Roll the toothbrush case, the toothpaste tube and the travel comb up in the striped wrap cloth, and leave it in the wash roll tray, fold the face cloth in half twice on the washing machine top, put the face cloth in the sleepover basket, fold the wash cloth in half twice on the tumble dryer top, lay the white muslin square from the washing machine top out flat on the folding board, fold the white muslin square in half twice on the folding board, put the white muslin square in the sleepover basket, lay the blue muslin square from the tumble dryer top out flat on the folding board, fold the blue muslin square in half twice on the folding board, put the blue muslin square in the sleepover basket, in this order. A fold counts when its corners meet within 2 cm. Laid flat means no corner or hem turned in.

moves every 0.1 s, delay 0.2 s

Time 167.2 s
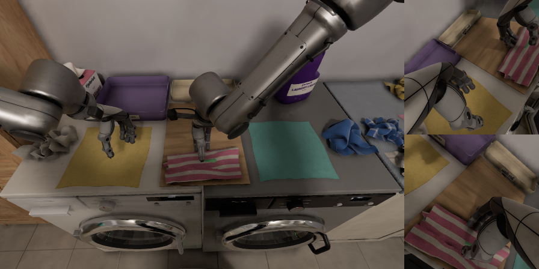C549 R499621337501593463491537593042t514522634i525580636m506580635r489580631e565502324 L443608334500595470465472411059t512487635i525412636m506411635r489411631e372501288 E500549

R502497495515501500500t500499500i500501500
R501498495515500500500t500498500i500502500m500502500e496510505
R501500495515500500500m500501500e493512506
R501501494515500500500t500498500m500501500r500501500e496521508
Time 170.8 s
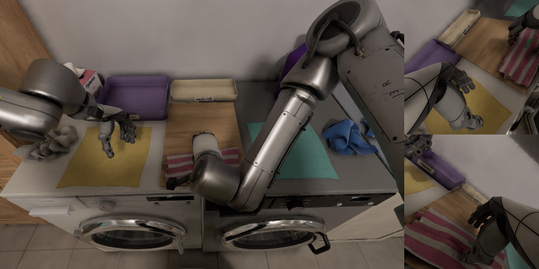C549 R499624334500595530493470595059t512513634i525588636m506588635r489589631e563535334 L443608334500596470465472411059t512487635i525412636m506411635r489411631e372501288 E500549

R501500495t499496500i500504500m500504500r500504500
R500500495t500498500m500502500r500502500
R500500496t499495500i500505500m500505500r500504500
R501500496501500500500t500497500i500502500m500502500r500502500
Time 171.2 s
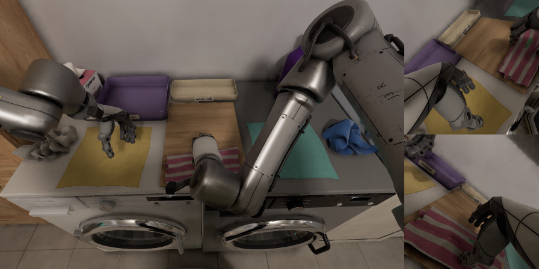C549 R499624333500595531493469595066t512510634i525592636m506592635r489593631e562537334 L443608334500596470465472411059t512487635i525412636m506411635r489411631e372501288 E500549

R501500495t499495500i500505500m500505500r500505500
R501501495t500498500i500502500m500502500r500503500
R501501495t499495500i500505500m500505500r500505500
R501501495t500497500i500503500m500503500r500503500
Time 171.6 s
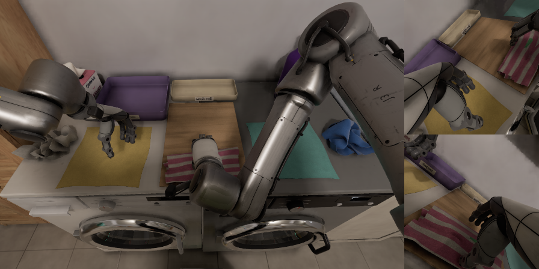C549 R499624331500595532493468594075t511506634i525597636m506596635r489597631e560538334 L443608334500596470465472411059t512487635i525412636m506411635r489411631e372501288 E500549

R500501495t499495500i499505500m500505500r500505500
R500502495m500503500r500503500
R501502495t499495500i500505500m500505500r500505500
R501501495r500503500e496499500
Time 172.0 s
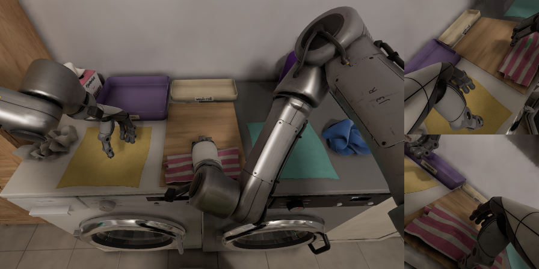C549 R499625330500595532492468595085t510501634i525602636m506601635r489602632e559539334 L443608334500596470465472411059t512487635i525412636m506411635r489411631e372501288 E500549

R501501494t499496500i500504500m500505500r500505500e495499500
R500500493499500500500r500503500e498501500
R500500493t499496500i500504500m500505500r500504500
R501500494m500503500
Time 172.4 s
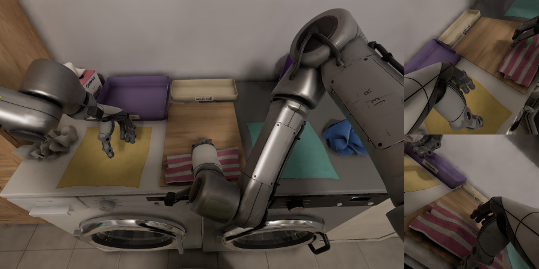C549 R499626328500595532492468595095t510495634i525607636m507607635r489607632e558540334 L443608334500596470465472411059t512487635i525412636m506411635r489411631e372501288 E500549

R501501494t500497499i500503499m500503500r500503500
R501500494499500500500t500497499i500502499m500503500r500503500
R500500494
R501500495
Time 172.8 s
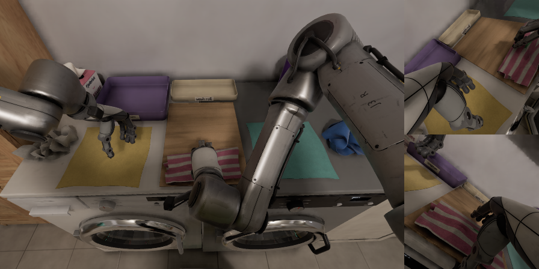C549 R498627325500595531493469595102t509492633i525609636m507611635r489611632e557542334 L443609334500596470465472411059t512487635i525412636m506411635r489411631e372501288 E500549

hold
hold
R501499499499500500500t500502501i500503499m500498500r500498500
R501494503497499500500
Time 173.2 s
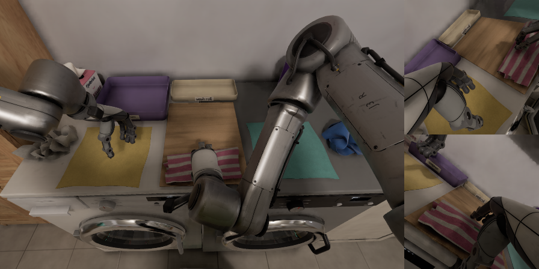C549 R499627324500595530493470595104t509490633i525608636m507613635r488613632e557543334 L443609334500596470465472411059t512487635i525412636m506411635r489411631e372501288 E500549

R502489507494499501500t501504501r500499500
R502487510492499501500i500501499r500498500
R502488511491499501500t500505501i500502499m500499500r500495500e524474496
R501492513490499500500t500500499i500505499r500500499e521476495
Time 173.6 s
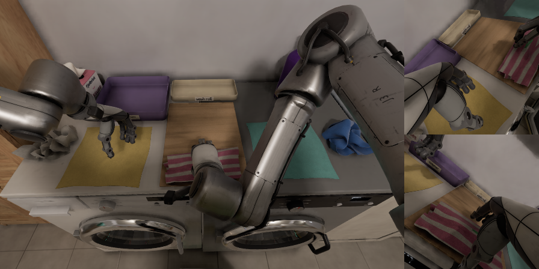C549 R499624326500597524492476597100t509493634i524607636m507611635r489611632e561539334 L443609334500596470465472411059t512487635i525412636m506411635r489411631e372501288 E500549

R501496515489499500500t500503500i501503499m500495500r500498500e521480494
R501498516489500499500t500503500m500495500r500496500e522484496
R502499515489500499500t501504500i500497500m500495500e517488495
R502504510493500500500i500497499m500496500e511496498
